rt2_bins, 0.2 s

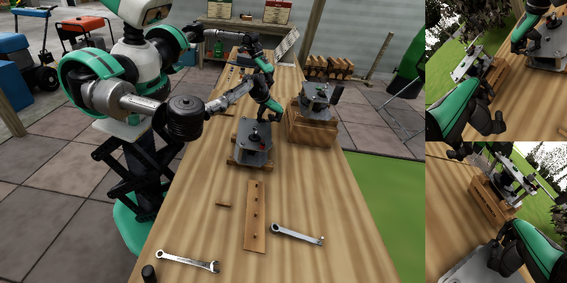R 522 164 960, 0 0 -100, 82 57 0, 11, tips 19 29 106, 18 65 107, 6 44 76, -10 41 68, -21 40 61. L 445 375 1023, 0 0 -100, -94 34 0, 21, tips 17 -22 107, 17 -72 108, 6 -44 74, -10 -40 66, -22 -39 59. Base. Camera 547 -632 1447, -24 74 -62, 94 35 5

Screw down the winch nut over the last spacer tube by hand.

0 128 128 128 128 128 128 228 121 129 128 135 126 128 128 128 128 128 128 128 128 128 128 128 128 128 128 128 128 200 128 128 128 128 128 128 128 128 128 128 128 128 128 128 128 128 128 128
